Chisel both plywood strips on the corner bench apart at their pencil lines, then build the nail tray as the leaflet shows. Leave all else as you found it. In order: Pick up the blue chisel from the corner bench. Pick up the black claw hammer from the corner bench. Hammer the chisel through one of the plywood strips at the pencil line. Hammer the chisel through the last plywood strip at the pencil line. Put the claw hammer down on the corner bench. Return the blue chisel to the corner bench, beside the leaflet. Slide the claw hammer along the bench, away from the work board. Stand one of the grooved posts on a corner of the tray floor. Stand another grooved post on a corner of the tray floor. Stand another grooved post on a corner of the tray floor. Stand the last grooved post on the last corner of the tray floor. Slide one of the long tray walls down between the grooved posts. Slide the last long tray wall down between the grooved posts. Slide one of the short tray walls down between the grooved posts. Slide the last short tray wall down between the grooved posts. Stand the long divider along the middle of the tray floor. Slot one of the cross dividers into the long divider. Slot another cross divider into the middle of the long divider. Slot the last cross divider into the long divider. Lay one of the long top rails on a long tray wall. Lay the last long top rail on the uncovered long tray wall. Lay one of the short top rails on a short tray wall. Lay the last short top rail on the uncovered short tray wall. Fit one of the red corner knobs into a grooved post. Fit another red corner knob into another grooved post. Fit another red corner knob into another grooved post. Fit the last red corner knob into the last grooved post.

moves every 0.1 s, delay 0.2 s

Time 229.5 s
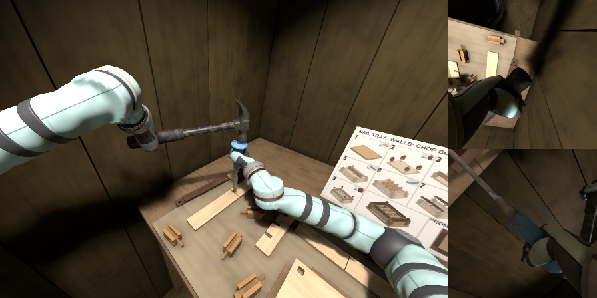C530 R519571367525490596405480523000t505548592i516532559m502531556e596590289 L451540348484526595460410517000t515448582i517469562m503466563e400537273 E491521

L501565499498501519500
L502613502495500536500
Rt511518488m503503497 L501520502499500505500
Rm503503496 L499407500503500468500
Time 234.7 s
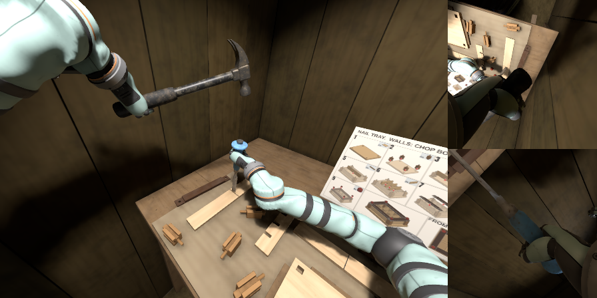C530 R519570367525489596404481522000t513552591i518533560m507531556e596590290 L451550348481524595470406518000t516448582i517469562m503468563e399543275 E491521

L498407494503501468500
L500457493
hold
hold
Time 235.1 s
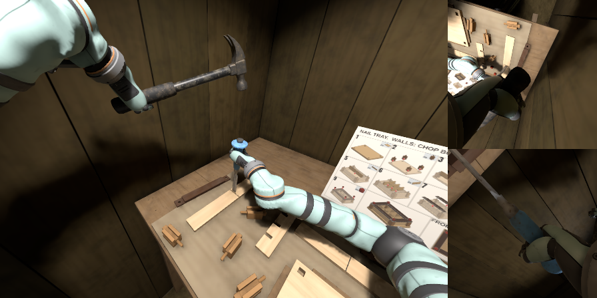C530 R519571367525489596404481522000t513552591i518533560m507531556e596590290 L451523347490526596442420516000t516448582i517469562m503468563e400533273 E491521

hold
hold
hold
L500497497
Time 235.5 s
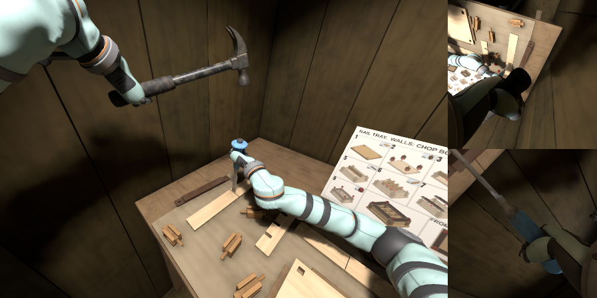C530 R519570367525490596405481522000t513552591i518533560m507531556e596589289 L451524347489526596444419516000t516448582i517469562m503467563e400533272 E491521

hold
hold
L501497499500499495500
L502509498500499499500
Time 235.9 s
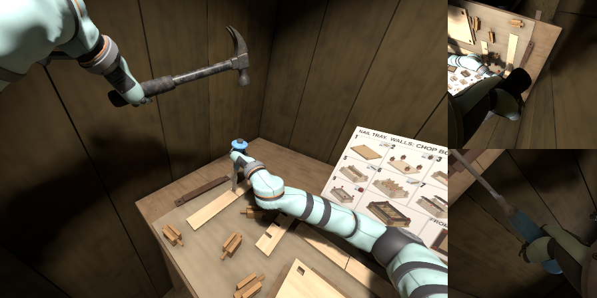C530 R519570367525490596405481522000t513552591i518533560m507531556e596589290 L451523347489526596444419516000t516448582i517469562m503467563e400533273 E491521

L503570499497499520500
L503611499495500534500e501541513
L501521500499501505500e502511505
L498408500503500467500e504471495
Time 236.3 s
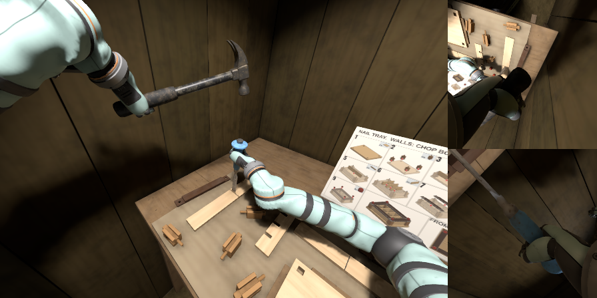C530 R519571367525489596404481522000t513552591i518533560m507531556e596590290 L451543347482525595462409517000t516448582i517469562m503468563e399543275 E491521

L497409496503500468500
L499471494502501487500
L501565499498501519500
L503613502495500536500
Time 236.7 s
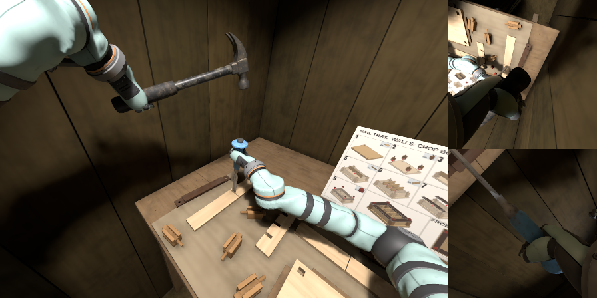C530 R519570367525489596404481522000t513552591i518533560m507531556e596590290 L451525347488526596444419515000t516448582i517469562m503468562e400534273 E491521

L501521502499500505500
L498408500503500468500
L497407495503500469500
L500470494502500487500
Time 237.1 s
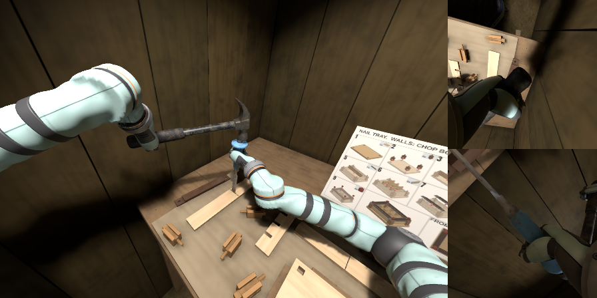C531 R519570367525490596405481523000t513552591i518533560m507531556e596589289 L451533347485526595453413517000t515448582i517469562m503466563e400536272 E491521

L501565499498500518500
L502613502495500536500
L500521502499500505500e501510504
L499407500503500468500e504473495
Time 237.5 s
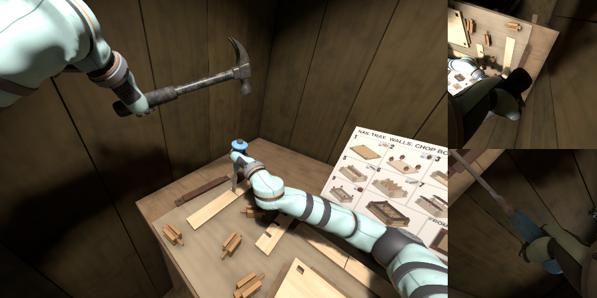C530 R519570367525489596404481522000t513552591i518533560m507531556e596590290 L451543347483525595462409517000t516448582i517469562m503468563e399542275 E491521

L497408495503500469500
L500472493502500487500
L502565499498501518500
L502613503496501536500
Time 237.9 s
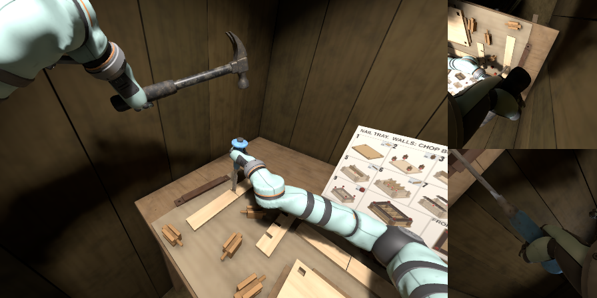C530 R519570367525489596404481522000t513552591i518533560m507531556e596589290 L451524346488527596444419516000t516448582i517469562m503468562e400534273 E491521

L500521503499500505500
L498407499503499468500
L498408494503500469500
L500472493502501487500
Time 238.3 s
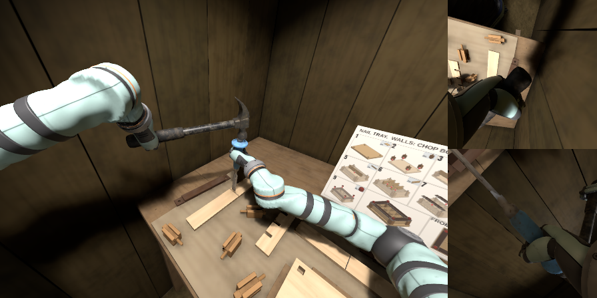C531 R519570366525490596405480522000t513552591i518533560m507531556e596589289 L451540347484526595459410517000t515448582i517469562m503466564e400535272 E491521

L501565500498500519500
L502613503495500536500
L500521502499500505500e502508504
L498407499503500468500e504473495
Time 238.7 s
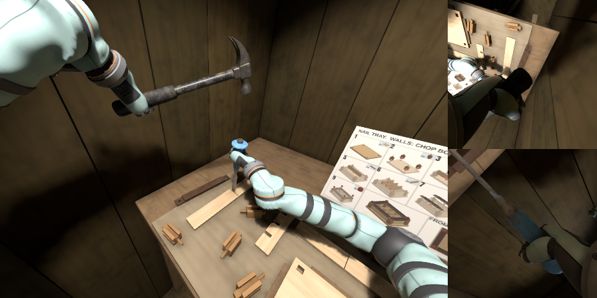C530 R519570367525489596404481522000t513552591i518533560m507531556e596589290 L451543347483525595463409517000t516448582i517469562m503468563e399542275 E491521

L497407495503500468500
L500472493502500487500
L502565499498500519500
L503613503495501536500
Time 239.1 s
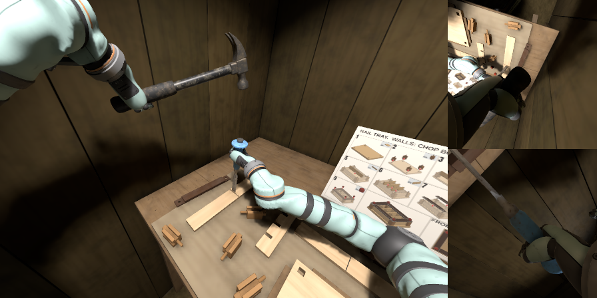C530 R519570367525489596404481522000t513552591i518533560m507531556e596590290 L451524347488527596444419515000t516448582i517469562m503468562e400534273 E491521

L500521503499500505500
L498407499503500467500
L497407494503500468500
L500471493502500487500
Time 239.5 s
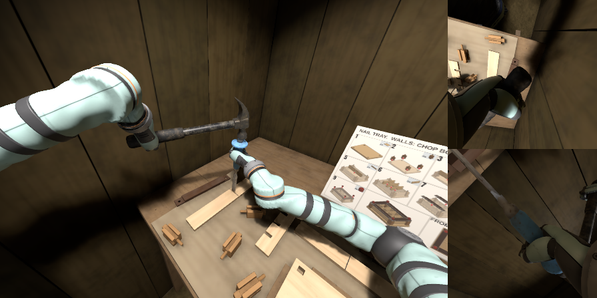C531 R519570367525490596405480523000t513552591i518533560m507531556e596589289 L451540347483526595459410517000t515448582i517469562m503466564e400535272 E491521

L502565499498500519500
L503613503495501536500
L500521503499500505500
L498407499503500467500
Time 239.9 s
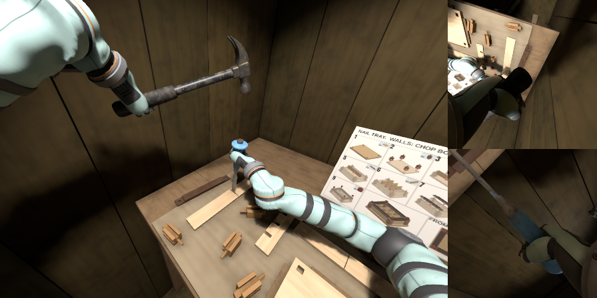C530 R519570367525489596404480522000t513552591i518533560m507531556e596590290 L451543347483525595462409517000t516448582i517469562m503468563e399542275 E491521

L497407494503500468500
L500470493502500487500
L502565499498501519500e499527509
L502613503496501537500e502541514
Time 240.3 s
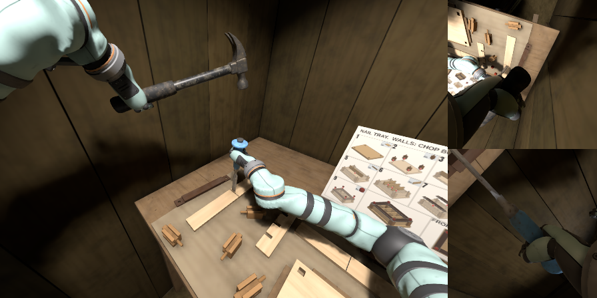C530 R519570367525490596405481522000t513552591i518533560m507531556e596590290 L451523346488527596443419515000t516448582i517469562m503469562e399533272 E491521

L500521503499500505500e503508505
L498408499503499467500e503471494
L497408494503500468500
L499471493502501488500
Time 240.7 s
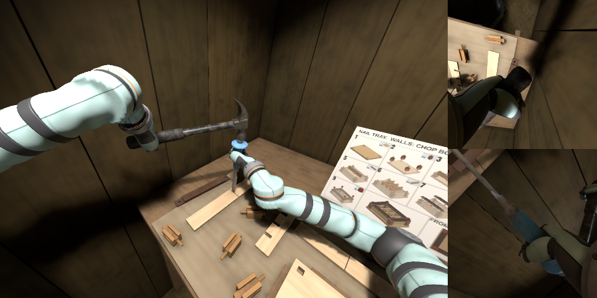C531 R519570367525490596405480523000t513552591i518533560m507531556e596589289 L451540347483526595459411518000t515448582i517469562m503466564e400536273 E491521

L502565499498501519500
L503613503496500536500
L501521503499500505500
L498407500503500467500
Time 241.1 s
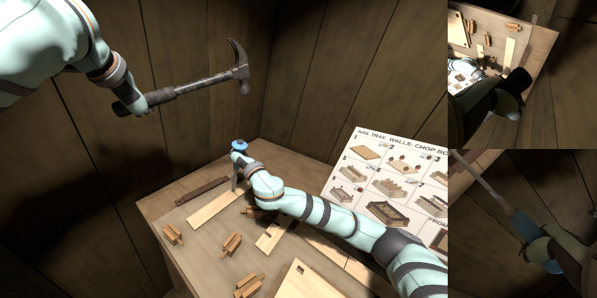C530 R519571367525489596404480522000t513552591i518533560m507531556e596590290 L451544347483525595462409518000t516448582i517469562m503468563e399543276 E491521

L497407494503500469500
L500459493502500483500
L500493498
hold
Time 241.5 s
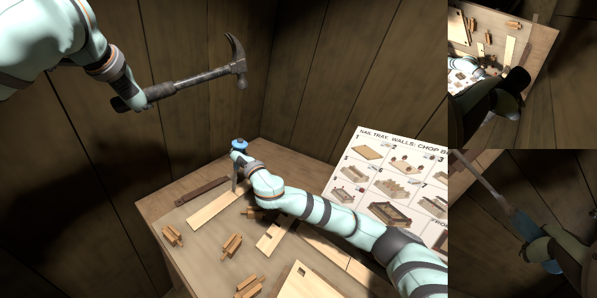C530 R519571367525489596405481522000t513552591i518533560m507531556e596590290 L451523347489527596442420516000t516448582i517469562m503468562e400533273 E491521

hold
hold
hold
R500499498 L505498492501501497500
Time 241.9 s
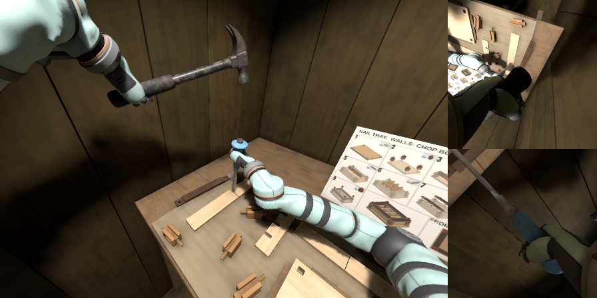C530 R519570367525490596405480522000t513552591i518533560m507531556e596589289 L451523347488527596443419516000t516448582i517469562m503467563e400533272 E491521

R500496498 L509499489t506486483
R501494497 L507498492501500497500
R503492494501500499500 L503497495
R505494491499500498500
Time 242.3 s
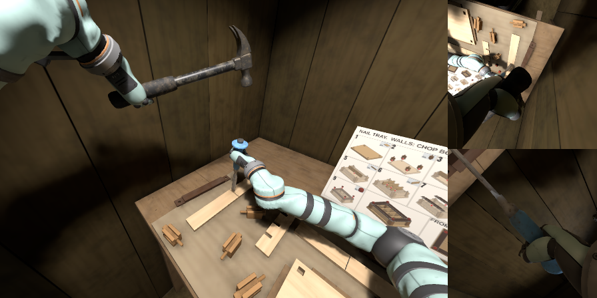C531 R519570366525489596405481522000t513552591i518533560m507530556e597589289 L453524344489526596444418515000t516448582i517469562m503467563e400532271 E491521

R506496490499500498500
R504499493
R501500497
R500502499
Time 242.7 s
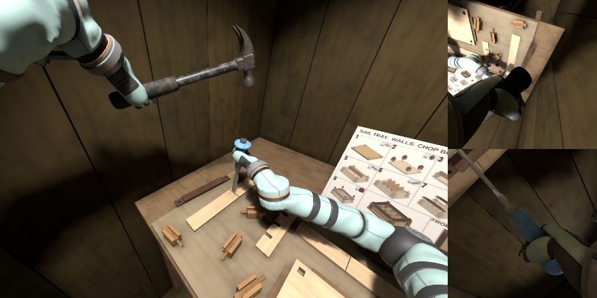C531 R521569363524489596404483522000t513552591i518533560m507530556e600587288 L454523343488525596444418515000t516448582i517469562m503467563e400532271 E491521

R500503499
R499504498499500499500
R499504498
hold
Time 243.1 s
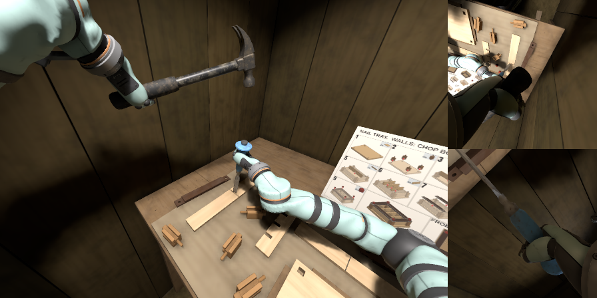C531 R521570363524489596404483522000t513552591i518533560m507530556e600588287 L454524344489526596444418515000t516448582i517469562m503467563e400532271 E491521

R500503500500500500500
hold
R500503500
hold
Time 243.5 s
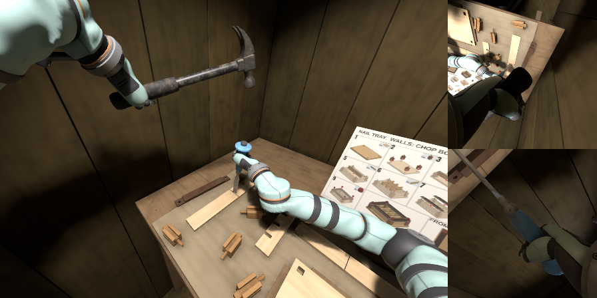C530 R521571364524491597404483522000t513552591i518533560m507530556e599588288 L454524344489525596445418515000t516448582i517469562m503467563e400532272 E491521

hold
R500499498 L500498498498501495500
R500496498 L500499499496501493500
R501494498499500497500 L499499500495501493500
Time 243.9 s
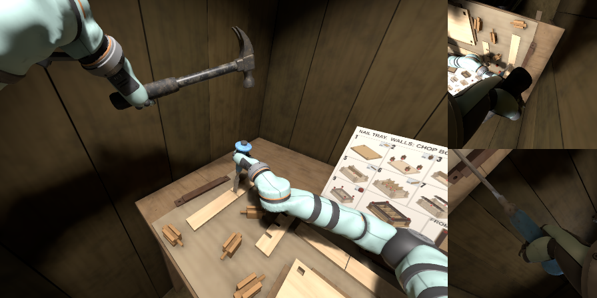C530 R521570364524491597404484523000t513552591i518533560m507530556e600588288 L454524344489527596444419517000t516448582i517469562m503467563e400532272 E491521

R502492496497500495500 L499498498495501494500
R501494495497500496500 L500497496497501495500
R501499496
R500501497
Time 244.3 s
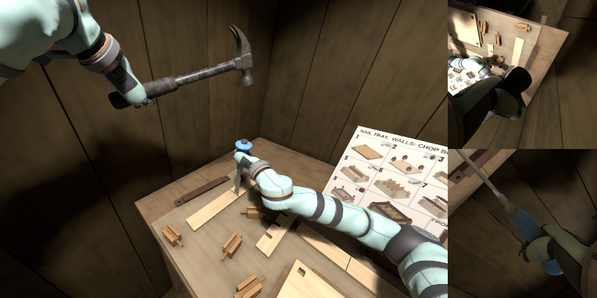C531 R522569363524493597403489523000t513552591i518533560m507530556e601584288 L454525344491534594442422523000t516448582i517469562m503467563e401531271 E491521

R500503498
R500504499
R500504499
hold
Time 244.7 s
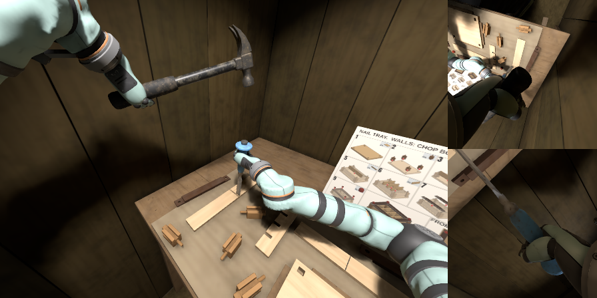C531 R522571363524493597403489523000t513552591i518533560m507530556e601585288 L454525344492534594442422523000t516448582i517469562m503467563e401531272 E491521

R500503499500500499500
L500498500
hold
hold
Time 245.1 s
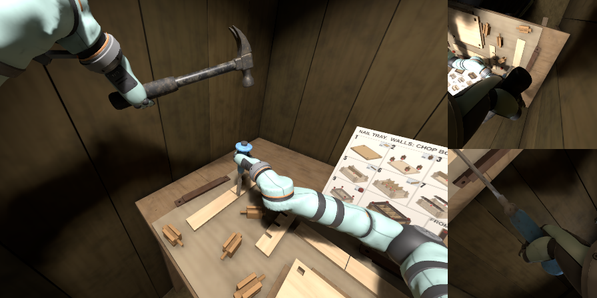C530 R522571363524494597403490523000t513552591i518533560m507530556e601585288 L454525344492534594442422523000t516448582i517469562m503467563e401532273 E491521

hold
R500499498 L501497497
R500496499 L501498496
R499493501
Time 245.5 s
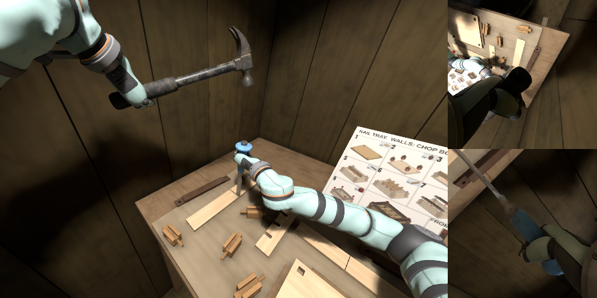C530 R522571363524495597403490523000t513552591i518533560m507530556e601585288 L453525344492534594442422523000t516448582i517469562m503467563e401532272 E491521

R497492501502500500500e497495504
R498494500502500500500
R499498499
R500502498
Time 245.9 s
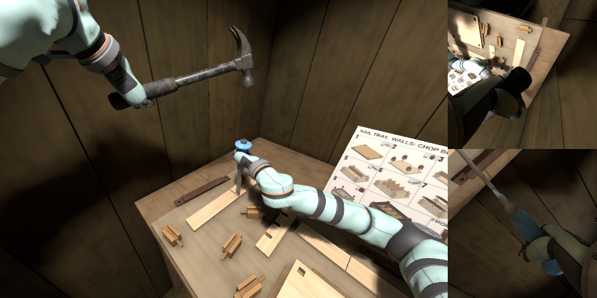C531 R521569364524493597403490523000t513552591i518533560m507530556e601583289 L454525343492534594442422523000t516448582i517469562m503467563e400531271 E491521

R500504498
R500504498
R500503498
R500504499
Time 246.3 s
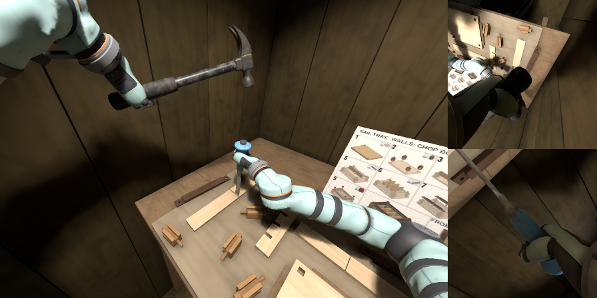C531 R521571364524492597403490523000t513552591i518533560m507530556e600584288 L454525343492534594442422523000t516448582i517469562m503467563e400531272 E491521

hold
hold
L502497500501499495500
R500503499 L503508499500499499500
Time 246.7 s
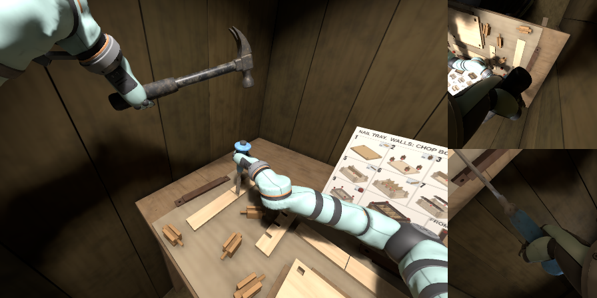C530 R521571364524493597403489523000t513552591i518533560m507530556e600585289 L454525344492534594442422523000t516448582i517469562m503467563e401532272 E491521

L504569499497499520500
L505611499494500535500
L502520500498501505500t504486483
L498407500504500468500
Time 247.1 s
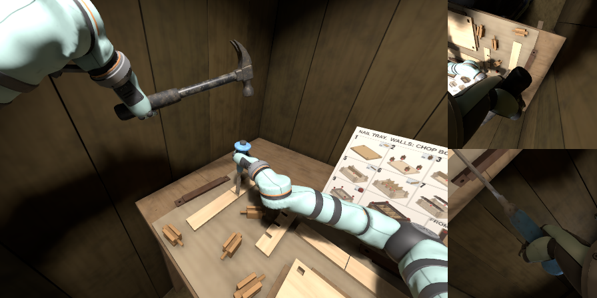C530 R521571365524493597403489523000t513552591i518533560m507530556e600585290 L454545344483533593460412524000t516448582i517469562m503468563e401540276 E491521

L496409496504500468500
L499471494502501487500t506486483
L502564499498501519500
L504612503495500536500e505537516
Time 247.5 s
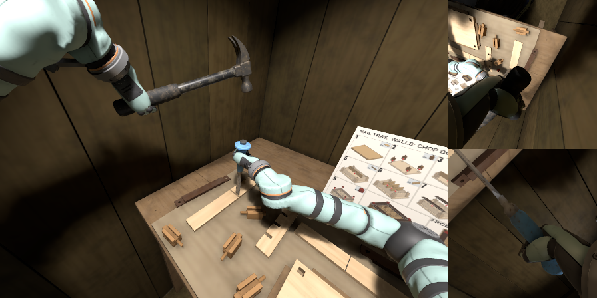C530 R521571364524494597403489523000t513552591i518533560m507530556e600585289 L454526343491534593441422523000t516448582i517469562m503469563e400532272 E491521

L501520502498500505500e504508506
L498406499504500468500e501473493
L497408495505500469500
L499472494502500487500
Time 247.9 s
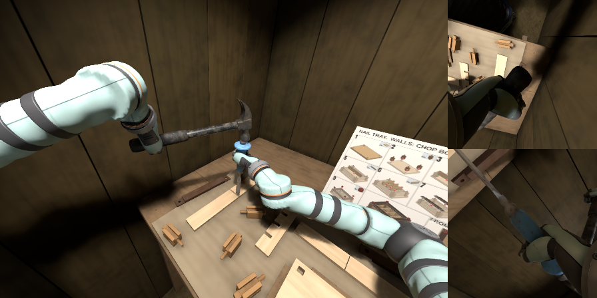C531 R521571364524494597403489523000t513552591i518533560m507530556e600584288 L454534344487535593450417524000t515448582i517469562m503467564e401534273 E491521

L502565499497500518500
L503612503495500536500t506486483
L501520503499500506500
L499407499504500468500
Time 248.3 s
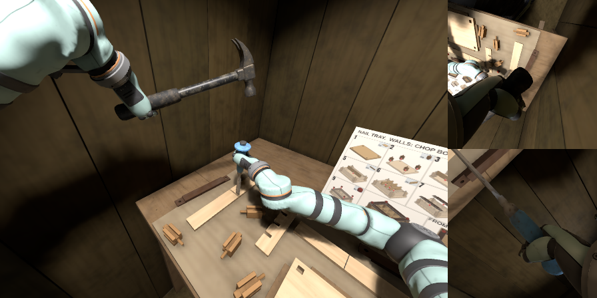C530 R521571365524493597403490523000t513552591i518533560m507530556e600585290 L455545344483534593459412525000t516448582i517469562m503468563e401540276 E491521

L497408494504500469500t505486483
L499470493502501487500
L502564499498501518500
L503612503495500536500
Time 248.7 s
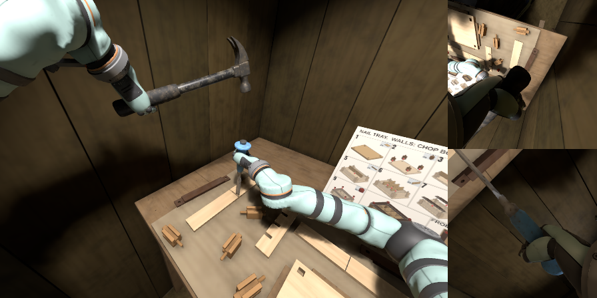C530 R521571364524494597403489523000t513552591i518533560m507530556e600585289 L454525343490534593441422522000t516448582i517469562m503469563e400532273 E491521

L501521503498500506500
L499407500504500468500
L498407494504500469500
L499470493502500488500
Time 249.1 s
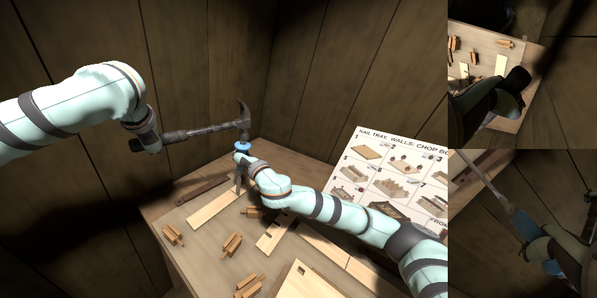C531 R521571364524494597403489523000t513552591i518533560m507530556e600584288 L454542344485534593457413525000t515448582i517469562m503467564e400534272 E491521

L501564499498501518500e499525509
L503612503495501536500e504539516
L501520503499500505500t506486483e503507505
L499406499504499468500e502471493
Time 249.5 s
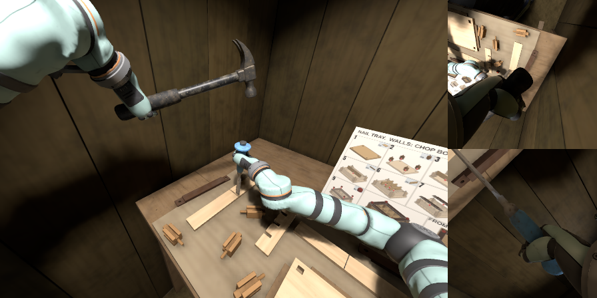C530 R521571365524493597403490523000t513552591i518533560m507530556e600585290 L454545344484534593460412525000t516448582i517469562m503468563e401540276 E491521

L497407494504500469500
L499471494502501487500
L502566499498501519500
L504613503495500536500
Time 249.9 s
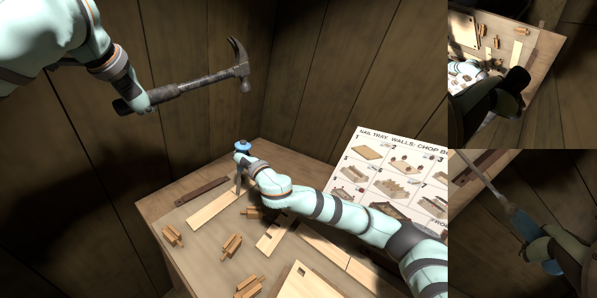C530 R521571365524494597403490523000t513552591i518533560m507530556e600585290 L454526343491534593442422523000t516448582i517469562m503469562e400533273 E491521

L501521503499499505500t505486483
L499407499504499468500
L497407494504500469500
L499471494502501487500
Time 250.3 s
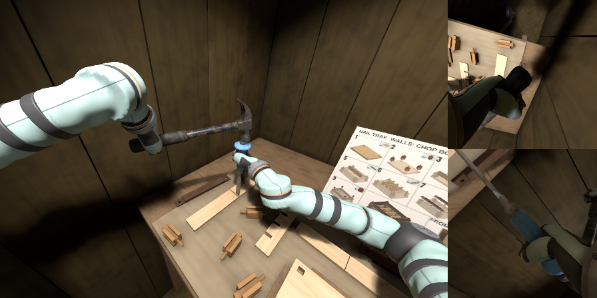C531 R521571364524494597403489523000t513552591i518533560m507530556e600584288 L454542344484534593457413524000t516448582i517469562m503467564e400534272 E491521

L502564499497501518500
L503612503494500536500
L501520503499500506500
L499407499504500468500m500501495
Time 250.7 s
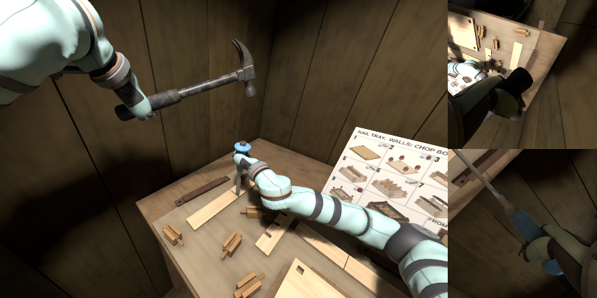C530 R521571365524493597403490523000t513552591i518533560m507530556e600585290 L454552344481533592466410526000t516448582i517469562m503468563e401540276 E491521

L497408494504500469500
L499470493502500487500
L502564499498501518500
L503612503495501536500e505536516
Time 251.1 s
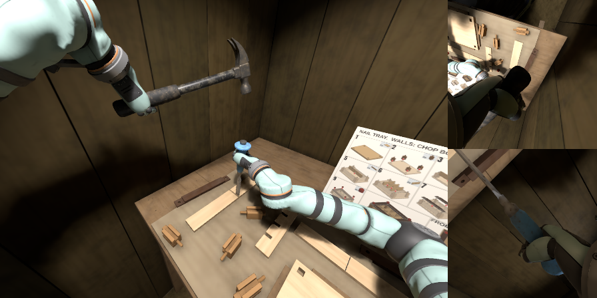C530 R521571364524494597403490523000t513553591i518533560m507530556e600585289 L454526343490534593441422522000t516448582i517469562m503469563e400532272 E491521

R500503502 L501520503499500506500e504508506
L499406500504499468500e502472493
L497408494504500468500e503473492
L499472493502501487500e499496499
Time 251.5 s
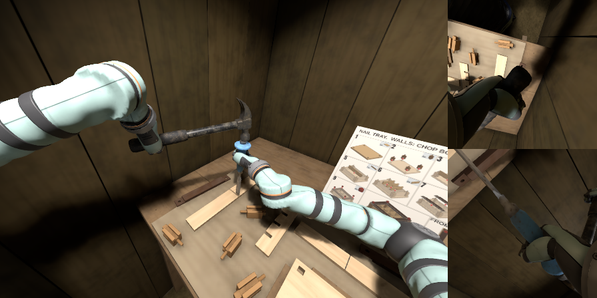C531 R521571364524494597403489523000t513553591i518533560m507530556e600584288 L454542344485534593457413525000t515448582i517469562m503466564e401534272 E491521

L501565499498501519500e498525508
L503612503495500536500e505534515
L502520503499500505500e502507504
L499407499504500468500e501471492
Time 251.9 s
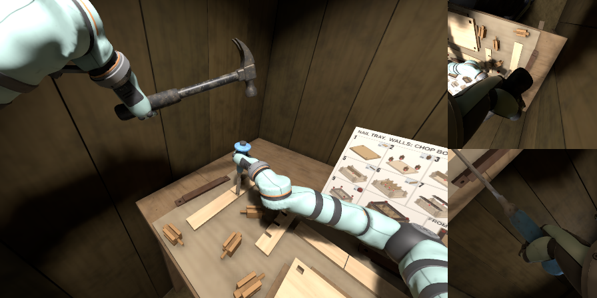C530 R521571365524493597403490523000t513553591i518533560m507530556e600585290 L454545344484534593460412525000t516449582i517469562m503468563e401540276 E491521

Re499503498 L497408494504500469500e503473492
L499471493502500487500e500495498
L501566499498500518500t506486483e498525508
L503613503495500536500e504536515
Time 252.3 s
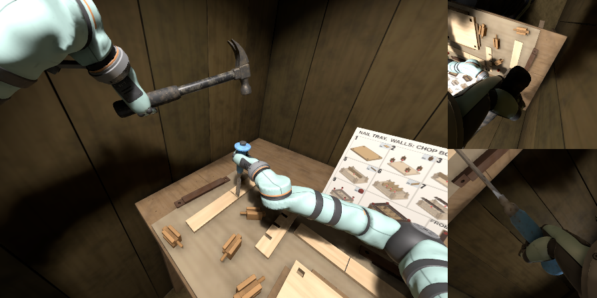C530 R521572365524494597403490523000t513553591i518533560m507530556e600585290 L454526344490534593441422523000t516448582i517469562m503469563e400533273 E491521

L501521503499500506500e502507504
Re499504499 L499407499504500468500t505486483e501472492
L497407494504500469500
L498459493503501483500
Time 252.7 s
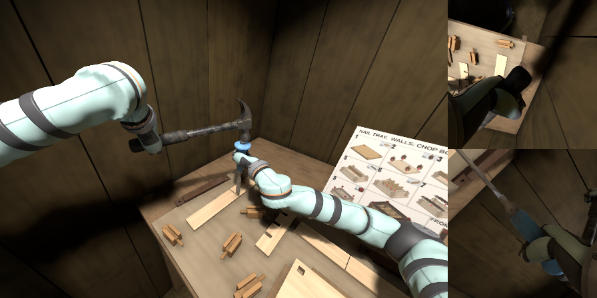C531 R521571364524494597403489523000t513553591i518533560m507530556e600584288 L454542344484534593457413525000t516448582i517469562m503466565e401534272 E491521

hold
hold
hold
hold
